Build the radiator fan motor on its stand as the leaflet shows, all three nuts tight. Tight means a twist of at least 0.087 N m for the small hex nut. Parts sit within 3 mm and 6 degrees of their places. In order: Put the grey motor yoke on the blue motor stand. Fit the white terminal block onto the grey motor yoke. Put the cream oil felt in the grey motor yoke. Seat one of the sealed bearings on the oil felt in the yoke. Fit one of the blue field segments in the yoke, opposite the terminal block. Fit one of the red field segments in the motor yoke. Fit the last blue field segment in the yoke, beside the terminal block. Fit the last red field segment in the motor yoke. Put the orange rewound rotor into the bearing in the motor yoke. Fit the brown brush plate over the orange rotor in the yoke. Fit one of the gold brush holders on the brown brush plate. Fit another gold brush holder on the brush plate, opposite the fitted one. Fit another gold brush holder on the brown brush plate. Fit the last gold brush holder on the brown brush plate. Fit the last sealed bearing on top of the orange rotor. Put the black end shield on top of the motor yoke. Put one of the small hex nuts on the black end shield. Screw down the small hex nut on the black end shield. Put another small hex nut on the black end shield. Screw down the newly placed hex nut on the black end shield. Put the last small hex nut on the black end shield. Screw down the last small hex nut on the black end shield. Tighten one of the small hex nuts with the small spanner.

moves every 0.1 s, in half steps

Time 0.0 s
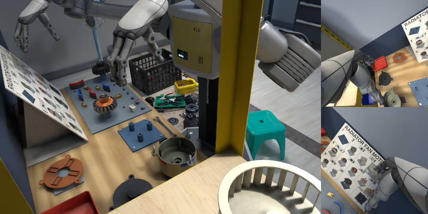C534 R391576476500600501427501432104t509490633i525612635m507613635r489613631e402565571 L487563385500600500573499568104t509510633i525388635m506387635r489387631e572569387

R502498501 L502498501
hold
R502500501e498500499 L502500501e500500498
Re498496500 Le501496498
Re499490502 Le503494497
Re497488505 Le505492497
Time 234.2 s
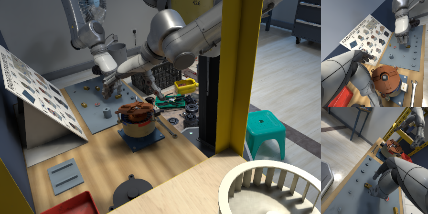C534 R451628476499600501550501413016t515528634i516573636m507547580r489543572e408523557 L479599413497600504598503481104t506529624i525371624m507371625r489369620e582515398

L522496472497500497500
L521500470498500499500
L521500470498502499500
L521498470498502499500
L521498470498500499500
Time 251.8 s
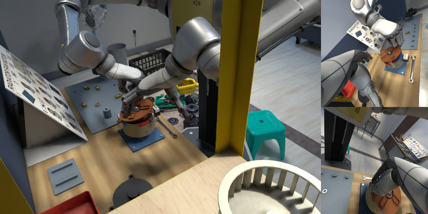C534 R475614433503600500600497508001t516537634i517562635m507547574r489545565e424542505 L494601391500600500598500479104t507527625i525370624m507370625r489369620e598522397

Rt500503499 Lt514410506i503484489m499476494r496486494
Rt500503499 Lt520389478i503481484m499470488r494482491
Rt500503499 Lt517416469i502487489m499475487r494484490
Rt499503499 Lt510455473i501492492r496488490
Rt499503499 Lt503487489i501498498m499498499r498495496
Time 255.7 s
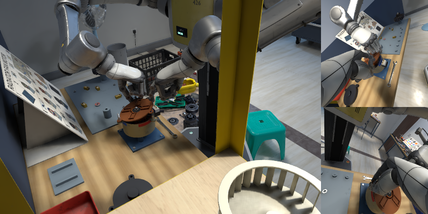C534 R475614433503600500600497508000t516538634i518561636m507547574r489545565e424542505 L505607413500600500598500479000t527415602i531382631m505456571r489459564e607522400

hold
L498500507
L498500507
L498502507
L498502507
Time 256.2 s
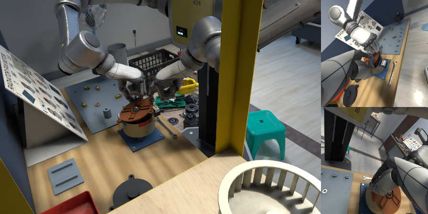C534 R475614433503600500600497508000t516538634i518561636m507547574r489545565e424542505 L504608413500600500598500479000t527415602i531382631m505456571r489459564e605522399

hold
L499500504
L499502504
L500502502
L500502502
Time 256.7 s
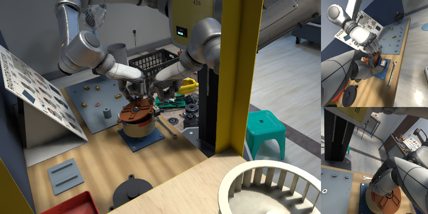C534 R475614433503600500600497508000t516538634i518561636m507547574r489545565e424542505 L504609414500600500598500479000t527415602i531382631m505456571r489459564e605522399

L501502504
hold
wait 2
Li500500501
hold
hold
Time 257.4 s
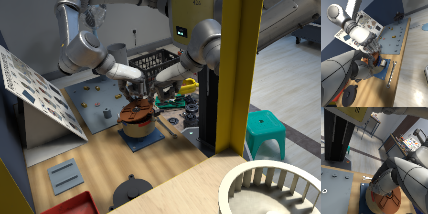C534 R475615433503600500600497508000t516538634i518561636m507547574r489545565e424542505 L504609414500600500598500479000t527415602i531381631m505456571r489459564e605522399

hold
L501500504i500499499
hold
L501500504
Li499501500
hold
hold
Li500502501
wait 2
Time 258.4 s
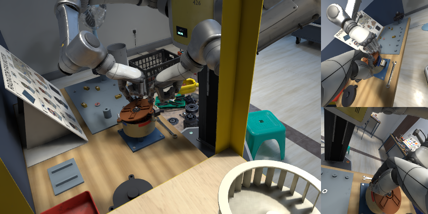C534 R475615433503600500600497508000t516538634i518561636m507547574r489545565e424542505 L504609414500600500598500479000t527415602i531381631m505456571r489459564e605522399

L501500504
hold
R500496502
L500500502
Li500502501
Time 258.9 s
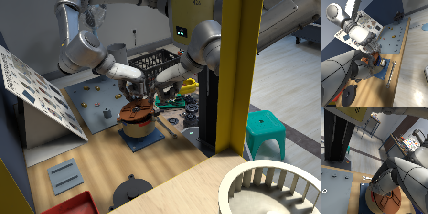C534 R475614433503600500600497508000t516538634i518561636m507547574r489545565e424542505 L504610414500600500598500479000t527415602i531381631m505456571r489459564e605522399

hold
R501496504 L499500504
hold
L501500504i500499500
R499498502 Li500499499
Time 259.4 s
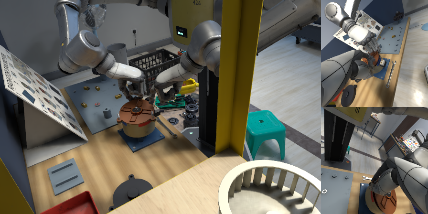C534 R475614433503600500600497508000t517538634i518561635m507547574r489545565e424542505 L504610414500600500598500479000t527415602i531382632m505456571r489459564e604522399

L500498502i500499499
hold
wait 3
L500494502
L500492502
R499500504 L500490502
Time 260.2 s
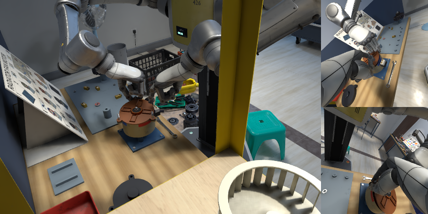C534 R475614433503600500600497508000t517539634i518561635m507547574r489545565e424542505 L504609413500600500598500479000t527415602i531382631m505456571r489459564e605522399

R499502504 L502488501
R500504502 L502488501
R500504502 L500488502
L500488500
R499502504 L500488502
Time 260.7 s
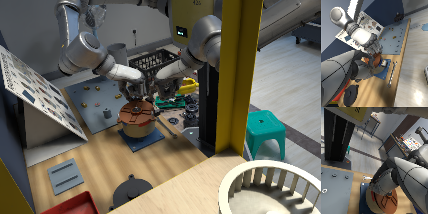C534 R475615433503600500600497508000t517539634i518561635m507547574r489545565e424543505 L504607413500600500598500479000t527415602i531382631m505456571r489459564e606522399

R501504504 L500490502
L500492502
L500494502
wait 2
R500498502
hold
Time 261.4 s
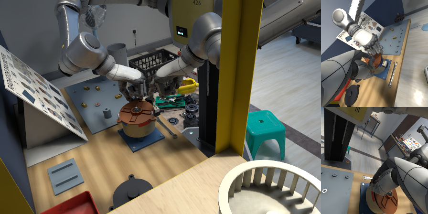C534 R475615433503600500600497508000t517539634i518560635m507547574r489545565e424543505 L505605413500600500598500479000t527415602i531382631m505456571r489459564e607522400

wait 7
Rt500502500i500499500
Rt500499500i500501500
hold
Rt500499500i500501500
Rt500499500i500501500
Rt500498500i500502500
Rt499494500i499507500m500500501r500500501
Rt498491500i498513500m500500502r500499503
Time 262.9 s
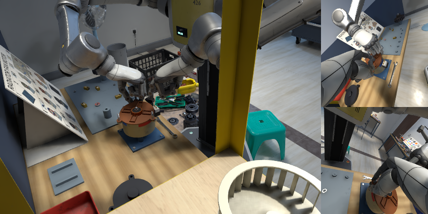C534 R475615433503600500600497508007t516534634i517566635m507547574r489544566e424543505 L505605413500600500598500479000t527415602i531382631m505456571r489459564e607522400

Rt498492500i498512500m500499504r500499505
Ri499506500m499500505
Rt500499500r500500503
Ri500499500
Rm500500501r500500501
hold
R499496504 L499494496
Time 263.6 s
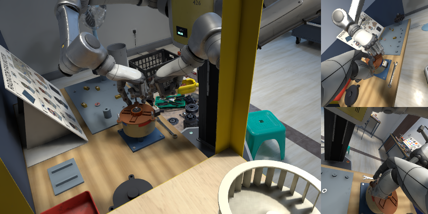C534 R475615433503600500600497508017t515528634i516574635m507547580r489544571e424543505 L505605413500600500598500479000t527415602i531382631m505457570r489459564e607522400

R499494504 L497488488
R500490502 L494484483
R500488502 L490484478
R501484504 L487484474
R501482504 L487486472
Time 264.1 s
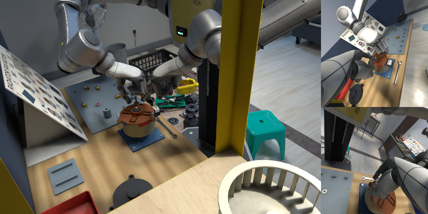C534 R475613433503600500600497508017t515528634i516574635m507547580r489544571e424541505 L502602407500600500598500479000t527415602i531382631m505457570r489459564e606522399

R501480504 L486488470
R499480504 L484492471
R499480504 L484496471
R499482504 L484498471
R500484506 L484498471
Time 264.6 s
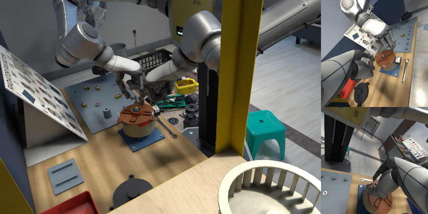C534 R475608433503600500600497508017t515528634i516574635m507547580r489544571e424539506 L498600398500600500598500479000t527415602i531382631m505457570r489459564e603523398

R500484506 L485500473
R501484506 L486502477
R500486508 L485502481
R500490506 L488500486
hold
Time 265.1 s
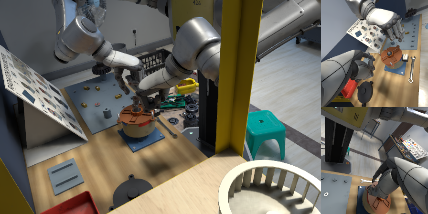C534 R475605434503600500600497508017t515528634i516574635m507547580r489544571e424537507 L494601391500600500598500479000t527415602i531382631m505457570r489459564e599525396

hold
R501498504
Lt499503504m500500501
Lt495518518i498502502m500502514
Lt490545531i496504503m500487545r500499503
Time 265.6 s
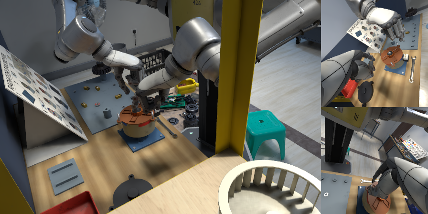C534 R475605434503600500600497508017t515528634i516574635m507547580r489544571e424537507 L494601391500600500598500479000t526419608i531382631m505458573r489459564e599525396

Lt486571529i495509504m501450561r500499505
Lt486576514i497505502m501439549r500499505
Lt491551502m501450521r500498505
Lt496527497m501474502
Lt499510498m501485500
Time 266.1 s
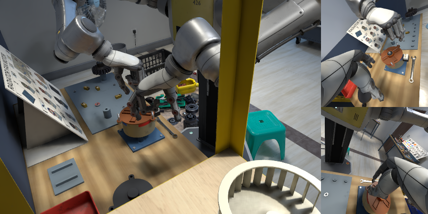C534 R475605434503600500600497508017t515528634i516574635m507547580r489544571e424537507 L494601391500600500598500479097t509505634i526388635m506396635r489457571e599525396

Lt499505499
Lm500496500
hold
R495498512500506500500
R485498524500514502500
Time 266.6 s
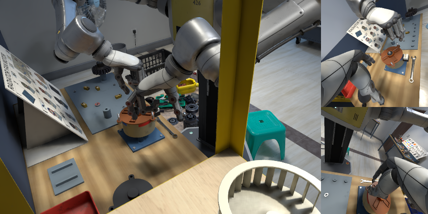C534 R474605435503600500600497506017t515528634i516574635m507547580r489544571e423536508 L494601391500600500598500479104t509510633i526388635m507388635r489457571e599525396

R478498534500520502500
R477498539499522502500
R476498543499524502500
R474498544500526502500
R474498546500528502500
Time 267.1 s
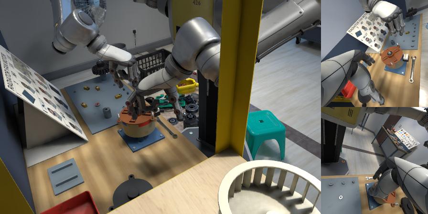C534 R468605444501600499599499484017t515528634i516574635m507547580r489544571e415531523 L494601391500600500598500479104t509510633i526388635m507388635r489457571e599525396

R474498546500530502500
R475500548500532502500
R475504549500532502500
R476508551500532500500
R476514551500532498500
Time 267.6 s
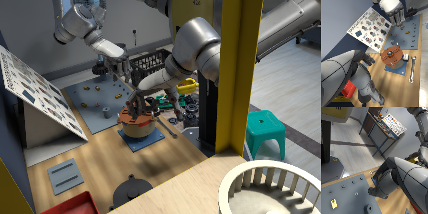C534 R461606457499600500589501455017t515528634i516574635m507547580r489544571e410526541 L494601391500600500598500479104t509510633i526388635m507388635r489457571e599525396

R476520551500534500500
R476524551500534500500
R479528547500532500500
R480532544500530500500
R483532539500530500500
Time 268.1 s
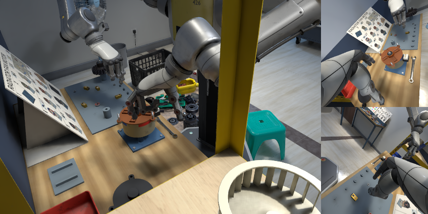C534 R454613469499600500571501430017t515528634i516574635m507547580r489544571e408524557 L494601391500600500598500479104t509510633i526388635m507388635r489457571e599525396

R487532532500528500500
R490536525500526500500
R493542522500522500500
R494546518500518500500
R498548515500514500500
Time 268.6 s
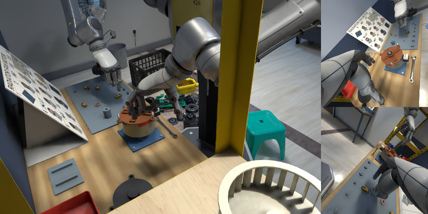C534 R451625475500600500553500415017t515528634i516574635m507547580r489544571e407524559 L494601391500600500598500479104t509510633i526388635m507388635r489457571e599525396

R499536511500510502500
R501514504
R502502501
hold
hold
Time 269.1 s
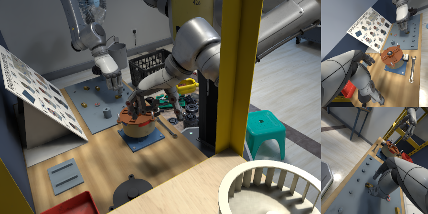C534 R451630476499600500549501413017t515528634i516574635m507547580r489544571e407524557 L494601391500600500598500479104t509510633i526388635m507388635r489457571e599525396

R500500502t500503500i500496500
R499506502i500497500
R499510502500498500500t500504499i500495499m500500498r500500498
R500510500t500502500i500498500m500500501r500500501
R500510500t500502499i500497499m500501500r499500500
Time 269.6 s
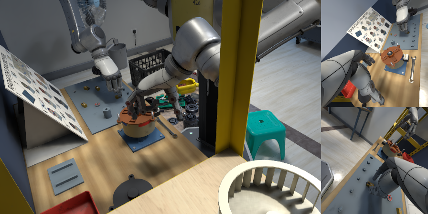C534 R451632476499600500550501413010t516532634i516570635m507547579r489543571e407526556 L494601391500600500598500479104t509510633i526388635m507388635r489457571e599525396

R499510502t500502500i501497500m500500498r500500498
R499510502t500498500i500501500m500500501r500500501
R499510502500498500500t500502500i500498500m500499500r501500500
R500510502t500499501i499501501m500500502r500500502
R501506504t500502500i500497500m500501500r500500499
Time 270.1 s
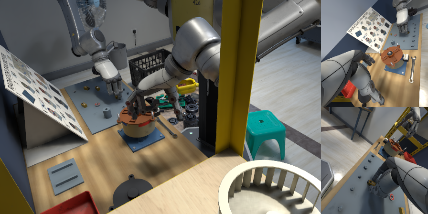C534 R450635476499600501551501414009t516533634i517568635m507547580r489543571e406529556 L494601391500600500598500479104t509510633i526388635m507388635r489457571e599525396

Rt500503499i500497499m500501498r500500498
R500500502t500499500i500502500m500500501r500500501
Rr500500501
R500498502
Ri499504501
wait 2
Rt500503500i500498500
Rt501505500i501495500
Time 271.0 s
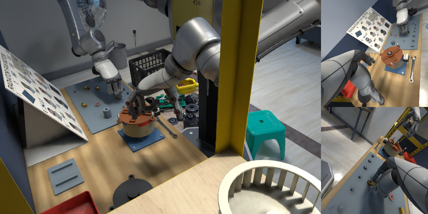C534 R450635476499600501551501414009t516533634i516569636m507547581r489543571e406529556 L494601391500600500598500479104t509510633i526388635m507388635r489457571e599525396

hold
Rt501504500i501494500
Rt500504500i500495500
Ri500494500
Rt500499500i500497499
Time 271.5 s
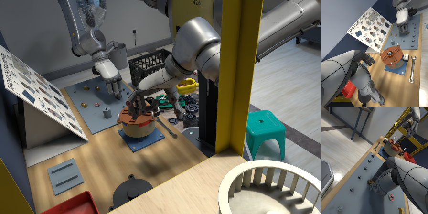C534 R450635476499600501551501414002t516538635i517563637m507547581r489543571e406529556 L494601391500600500598500479104t509510633i526388635m507388635r489457571e599525396

Rt500504499i501494498m500500499r500500499
Rt501509497i502490496m500500496r500500497
Rt501511497
Rt501511497i502490497m500500496r500500497
Rt501511497m500500497r500500497
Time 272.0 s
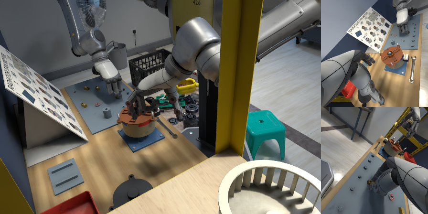C534 R450635476499600501551501414000t516538634i518561636m507547576r489543568e406529556 L494601391500600500598500479104t509510633i526388635m507388635r489457571e599525396

Rt501511497m500500497r500500497
Rt501510497m500500497r500500497
hold
Rt501510497m500500497r500501497
hold
Rt501510497m500500497r500501497
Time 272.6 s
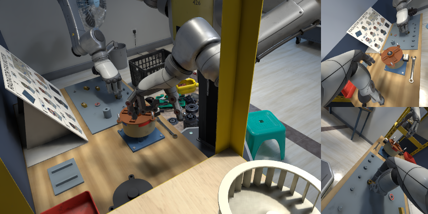C534 R450635476499600501551501414000t517538634i518562636m507547571r489544563e406529556 L494601391500600500598500479104t509510633i526388635m507388635r489457571e599525396

hold
Rt501510497m500501497r500501499
hold
R500496502t501510497m500501498r500502499
R500492502
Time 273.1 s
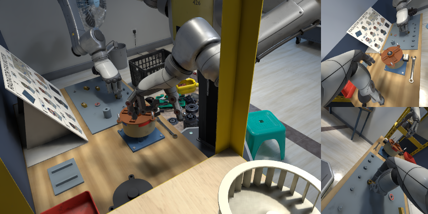C534 R450634476499600501551501414001t517538634i518562636m507548568r489546560e406529556 L494601391500600500598500479104t509510633i526388635m507388635r489457571e599525396

R502486501
R502484501
R500482502
R500482502
R500484500
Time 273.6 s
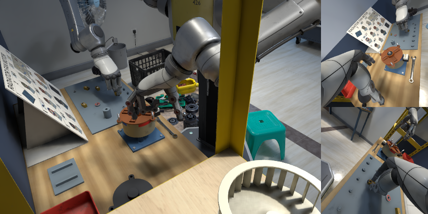C534 R450630476499600501551501414001t517538634i518562636m507549568r489547560e407526557 L494601391500600500598500479104t509510633i526388635m507388635r489457571e599525396

R500486502
R500490502
R500494502
hold
hold
hold
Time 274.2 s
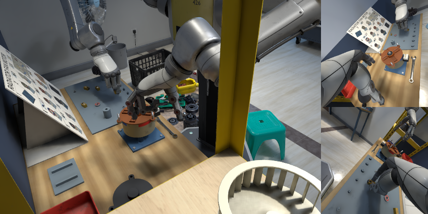C534 R450629476499600501551501414001t517538634i518562636m507549568r489547560e407525558 L494601391500600500598500479104t509510633i526388635m507388635r489457571e599525396

R502474500500496500500 L500498498
R505450495500492500500 L498498492500498500500
R508438490500490500500 L498498492
R509436485500488500500 L498498490500498500500
R508438484500488500500 L497498488
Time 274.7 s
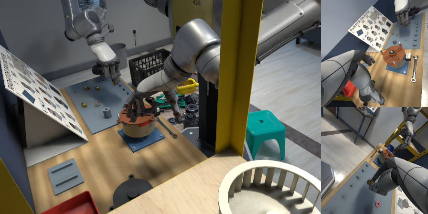C534 R452615473499600500558501418001t517538634i518562636m507549568r489547560e409519560 L493601388500600500598500481104t509510633i526388635m507388635r489457571e598525395

R509442479500488498500 L497500486498498500500
R512454474500486498500 L497500486498496500500
R513468470500484500500 L497500486
R516478463500482500500 L497500486500498500500
R519486454500480500500 L496498484500498500500
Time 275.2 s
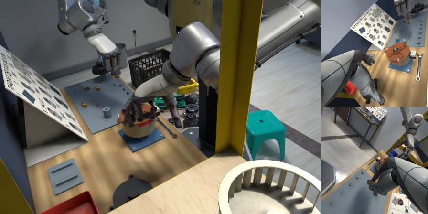C534 R455605464499600501570501428001t517538634i518562636m507549568r489547560e410518555 L492602384500600500599500483104t509510633i526388635m507388635r489457571e596526395

R521488443500480500500 L494498485500496500500
R523488435498480500500 L494500483
R525490428498480500500 L496500483500498500500
R526492423500480500500 L496498484498496500500
R526492421500480500500 L496500484498496500500
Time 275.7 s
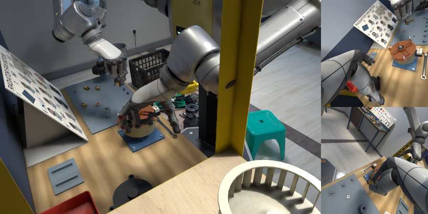C534 R462603444499600501582501443001t517538634i518562636m507549568r489547560e414522534 L491602379501600500599499486104t509510633i526388635m507388635r489457571e594527394

R525492419498480499500 L496498483
R525496419498480500500 L494500477500496500500
R525500418498480500500 L493502471
R526504415498484500500t503511497i501491497 L496504466500496500500
R501504489502500500500 L501508489502500500500
